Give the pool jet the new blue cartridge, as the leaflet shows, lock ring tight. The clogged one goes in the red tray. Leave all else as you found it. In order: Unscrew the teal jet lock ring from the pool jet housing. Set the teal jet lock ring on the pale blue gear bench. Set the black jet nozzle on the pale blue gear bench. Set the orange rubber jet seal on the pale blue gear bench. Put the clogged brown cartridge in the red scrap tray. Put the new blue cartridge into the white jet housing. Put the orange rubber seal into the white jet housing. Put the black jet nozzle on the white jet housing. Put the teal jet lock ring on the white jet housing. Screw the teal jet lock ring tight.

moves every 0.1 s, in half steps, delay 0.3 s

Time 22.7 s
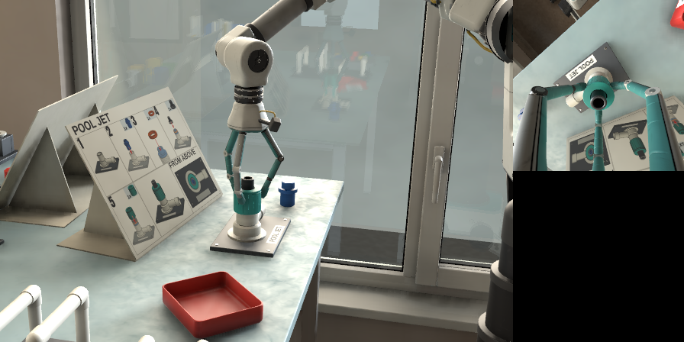C518 R497633617499600502402499481050t500468698i528516699m475515698e560514661

hold
R503490497t501528492i463477485m534480486
R501494496t500510498i487492497m512493497
Rt500499500i501500500m499500500
Rt500499500i501501500m499501500
Rt500499500i501501500m499501500
Rt500499500i502501500m499501500
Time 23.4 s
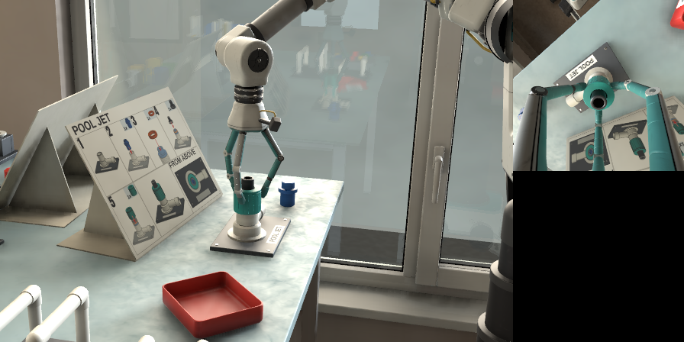C518 R497632617499600502402499481051t500467698i529516699m474515699e560513661

Rt500495500i505503500m495504500
Rt500492500i506504500m491505500
Rm493504500
Rt500498501
hold
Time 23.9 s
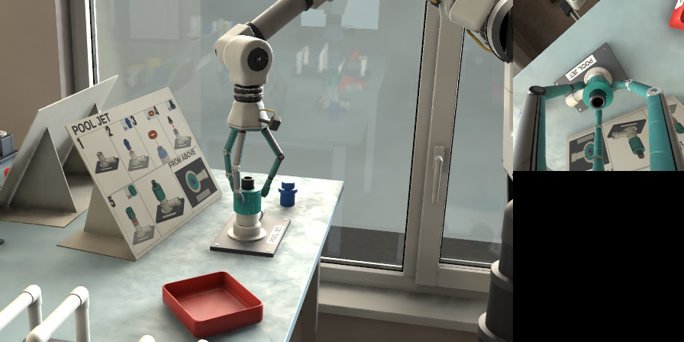C518 R497632617498600502402499481062t500461699i533519699m469518699e560513660

hold
R502498498500512500500
R502498498500528500500
R502498498500548500500
R502498498500564500500
R502498498502586500500
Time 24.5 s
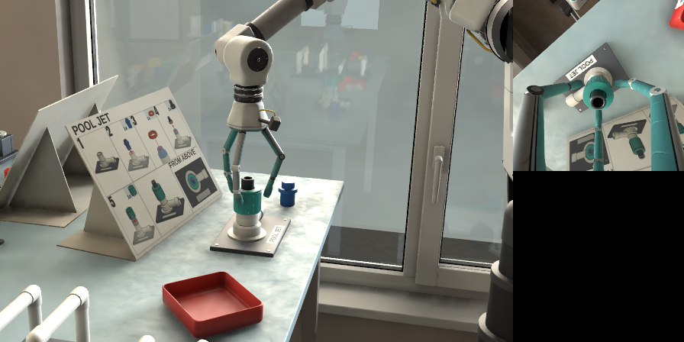C518 R497632617499600502402499483071t500458700i536521699m464521699e560514661

R503498497502604500500
R501496496500620500500e494490490
R500496498500630500500
R500498498500636500500
R500498498500640500500
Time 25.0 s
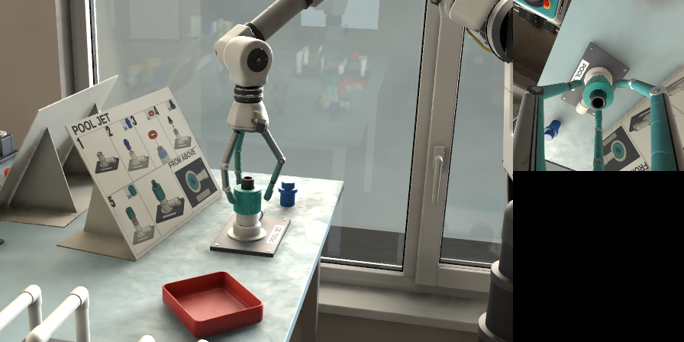C518 R498632617500600502404499528071t500458700i536521699m464521699e559511659

R502496498502642500500e495480487
R502496498502642500500
R502498498500642500500
R502498498500642500500
R501498496500642500500e493482484
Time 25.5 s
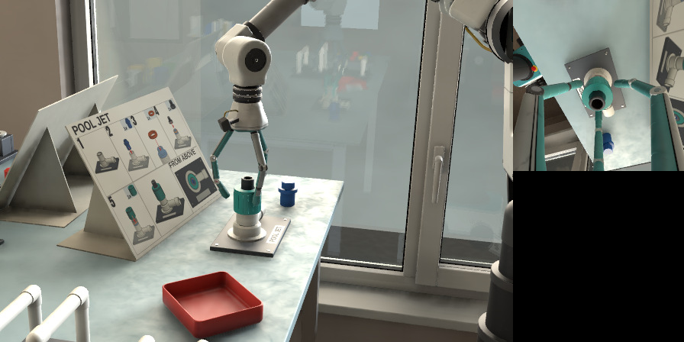C518 R499632617502600502465499594071t500458700i536521699m464521699e557507656

R501498496502642500500e497492493
R501498496502640500500e498498498
R502498498502640500500e501506504
R502498498500642500500e502502502
R502498498500642500500e505504507
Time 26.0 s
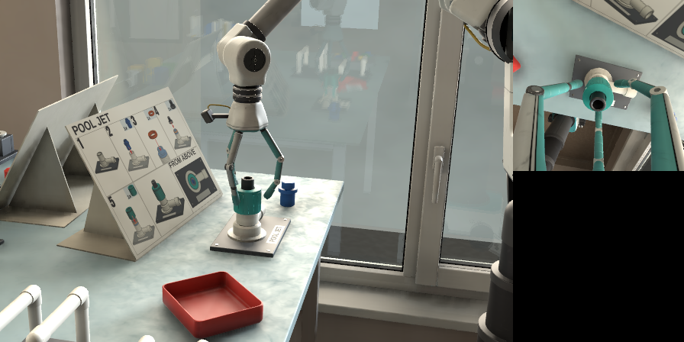C518 R499632615503600499557499582071t500458700i536521699m464521699e556503652

R502498498500642500500e502502502
R502498498500642500500e503506507
R502496498502642500500e503508507
R503496497502642500500e503506507
R503496497500642500500e503508507
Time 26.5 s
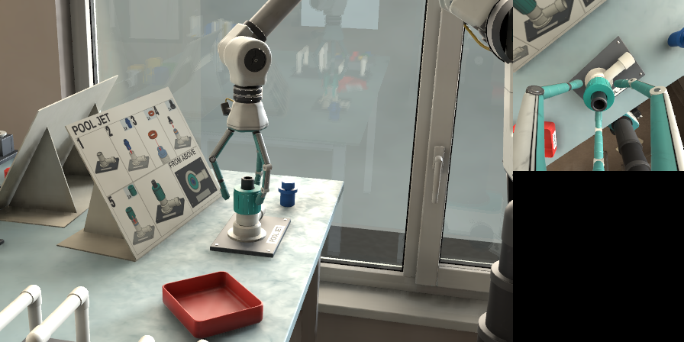C518 R498632615501600497599499490071t500458700i536521699m464521699e556502652

R502496498500642500500e502502502
R502496498500642500500e501506504
R502496498500640500500e500500500
R503496497500636500500e503508507
R502498498500628500500e501506504
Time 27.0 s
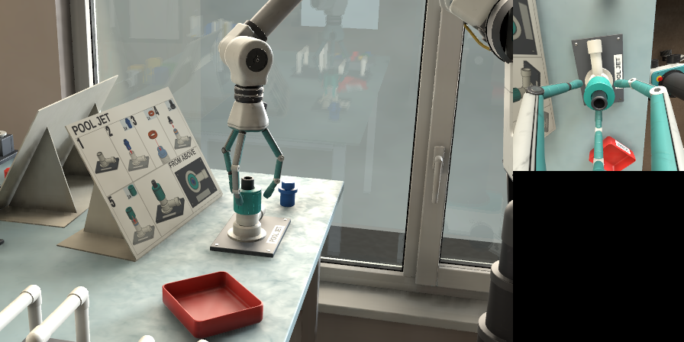C518 R497632615499600498548499412071t500458700i536521699m464521699e556502652

R502498498500612500500
R502498498500596500500
R501496496500576500500
R501496496500556500500
R500498498500536500500
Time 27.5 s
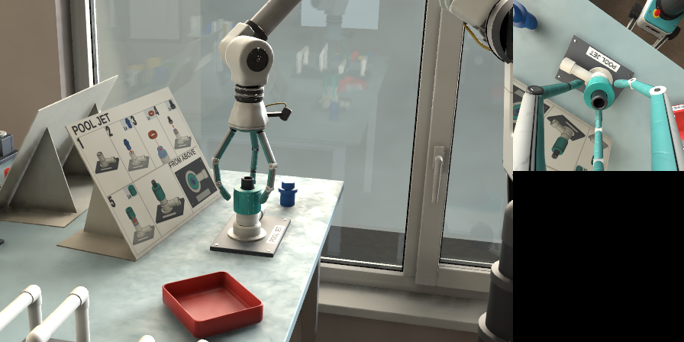C518 R497632616497600499469499405071t500458700i536521699m464521699e556502652

hold
hold
hold
hold
Rt500503500i498499501m502499501
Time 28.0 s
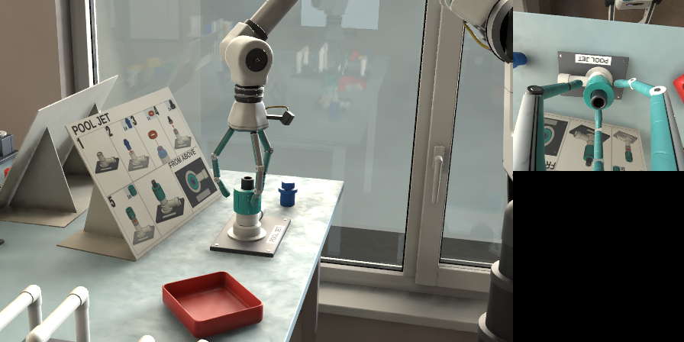C518 R497632617498600500436499423071t500458700i536521699m464521699e555499650

Rt500508500i493496501m507496501
Rt500512500i490494500m510494500
Rt500512500i489494500m510494500
Rt500503499i494496498m505497499
Rt500517495i475486492m522487493
Rt500532489i458475482m539477483
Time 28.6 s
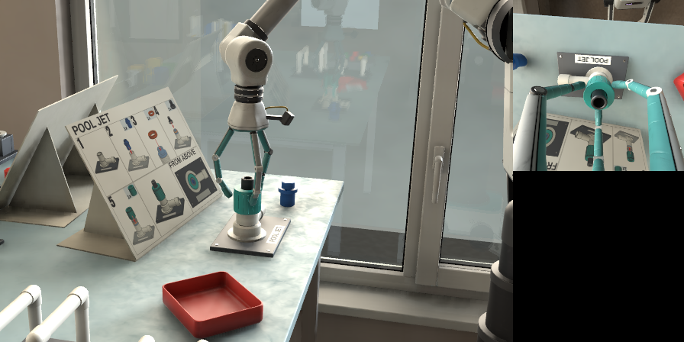C518 R497632617498600500435499424057t500466700i531518700m470518700e555499649

Rt500538486i451471477m546473478
hold
hold
Ri451471477
hold
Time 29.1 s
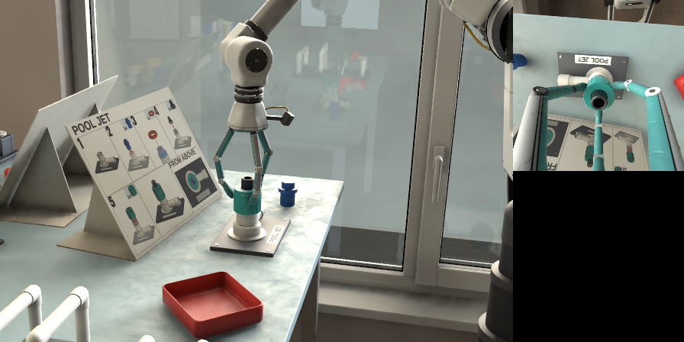C518 R497632617498600500435499424050t500469698i529517699m474516699e555499650

R501494496500498500500
R501494496502492500500
R501494496502486500500e504512511
R501494496502480500500
R500494498500472500500
R500494498500464500500
R500494498500458500500
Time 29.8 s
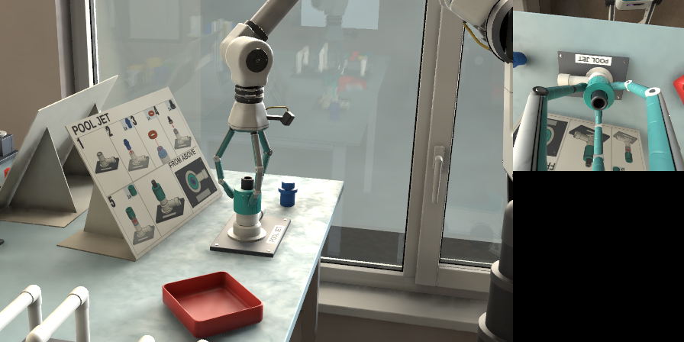C518 R497632616497600500439499421050t500469698i528517699m473515699e556500650

R500494498502452500500
R500494498502448500500t500535488i453470477m546475478
R500494498500448500500
R502494498500448500500
R502494498500448500500
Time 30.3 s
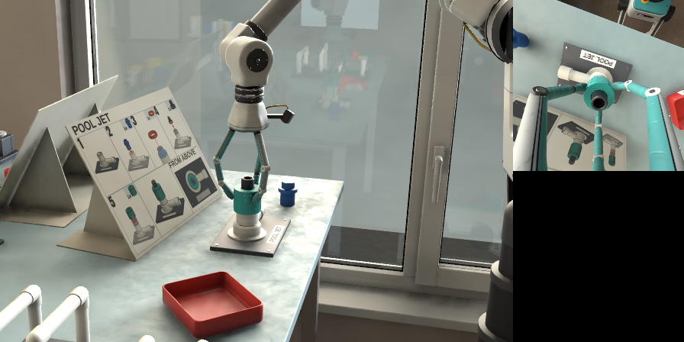C518 R497632616497600499458498409050t500469698i528518699m473515699e556502652

R502492498502446500500
R502492498502446500500
R502492498502446500500
R502492498500446500500e507518516
R502492498500446500500e507520516
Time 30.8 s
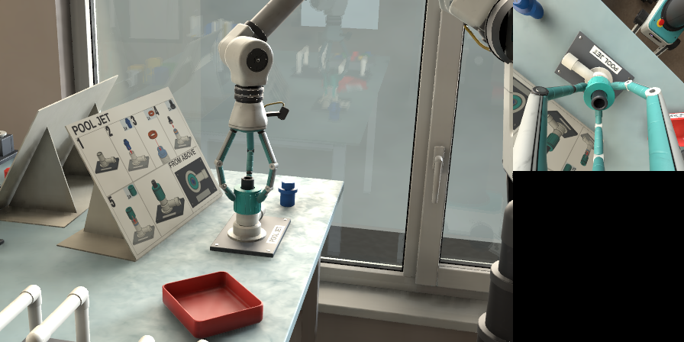C518 R497632616498600498493498400050t500470698i528517699m474516699e557504654

R502492498500448500500e507520516
R504492499502448500500
R504492499502448500500
R504492499502446500500
R502492498500446500500i454468477m547475477
